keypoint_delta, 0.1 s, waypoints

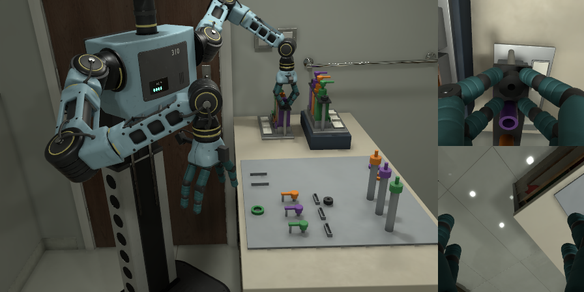R -40 473 767, 0 100 0, 63 0 78, 112, tips 19 -66 131, 19 66 131, -19 66 131, -19 -66 131. L 254 550 1587, 0 100 1, -100 0 -4, 15, tips 18 16 131, 19 -16 131, -19 -15 131, -19 15 131. Base. Camera 720, -2 43 90, 100 4 0

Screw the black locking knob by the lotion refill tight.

R500500500500500500499500500 L500500500505501476498500521t500500500i500499500m500499499r500500500 B500500500
